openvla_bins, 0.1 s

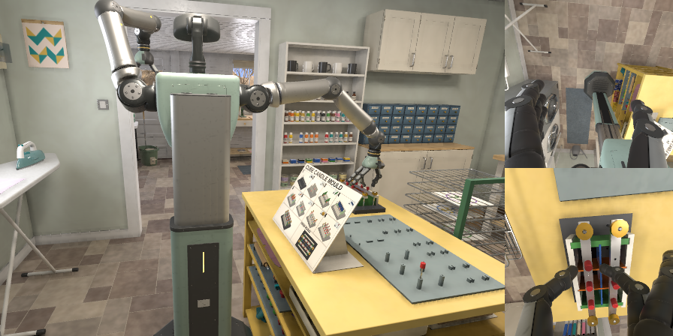R 591 80 1529, -6 96 26, -97 0 -23, 32, tips 0 -26 145, 23 103 129, 0 24 146, -23 101 131. L -541 -438 1528, -3 96 26, 97 -3 23, 126, tips 0 76 145, 23 -74 147, 0 -74 147, -23 -74 147. Base. Camera 1432, 3 -96 -26

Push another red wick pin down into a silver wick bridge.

128 127 127 128 128 128 65 128 128 128 128 128 128 128 128 128 128 127 129 128 128 128 128 128 128 255 128 128 128 128 128 128 128 128 128 128 128 128 128 128 128
